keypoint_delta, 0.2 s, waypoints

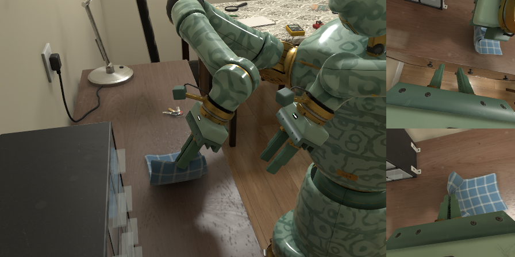R -42 492 632, -55 83 -14, -24 0 97, 3. L 137 468 592, -56 82 -8, -14 1 99, 31. Camera 1388, -2 54 84, 100 4 0

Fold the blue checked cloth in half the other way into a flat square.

R495505532498500505500500496 L500500500500500501499500501
